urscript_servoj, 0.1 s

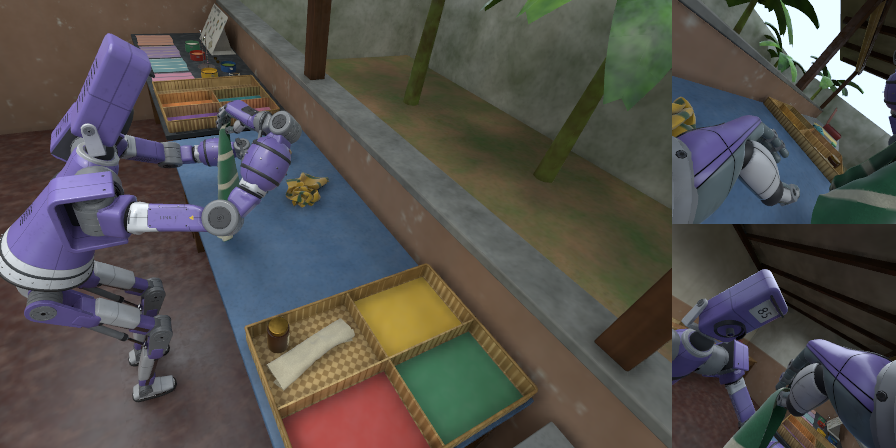R joints 118 29 -42 70 152 -98 -48, 434 -72 486, -38 58 -72, -39 61 69, 0, tips 15 42 122, 20 56 125, 4 56 124, -13 52 122. L joints 76 30 -36 68 119 -71 3, 557 51 158, -53 -80 -27, -83 55 0, 42, tips 15 -19 124, 21 -75 125, 4 -75 125, -12 -76 122. Torso joints 375. Base. Camera 222 -1084 1025, 41 63 -66, 89 -45 11
servoj([2.0598, 0.5139, -0.7252, 1.2233, 2.6508, -1.7044, -0.8330]) # right
rq_move(255) # right
set_thumb([0.015, 0.042, 0.122]) # right
set_index([0.020, 0.056, 0.125]) # right
set_middle([0.004, 0.056, 0.124]) # right
set_ring([-0.013, 0.052, 0.122]) # right
servoj([1.3351, 0.5151, -0.6242, 1.1828, 2.0766, -1.2418, 0.0524]) # left
rq_move(145) # left
set_thumb([0.015, -0.019, 0.124]) # left
set_index([0.021, -0.075, 0.125]) # left
set_middle([0.004, -0.075, 0.125]) # left
set_ring([-0.012, -0.076, 0.122]) # left
set_torso([0.375])
set_base([0.000, 0.000, 0.0000])

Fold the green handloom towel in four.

servoj([2.0493, 0.5078, -0.7244, 1.2233, 2.6518, -1.7147, -0.8428]) # right
set_thumb([0.016, 0.050, 0.119]) # right
set_index([0.021, 0.050, 0.122]) # right
set_middle([0.004, 0.054, 0.123]) # right
servoj([1.4114, 0.4081, -0.6602, 1.0186, 2.0826, -1.3693, -0.0360]) # left
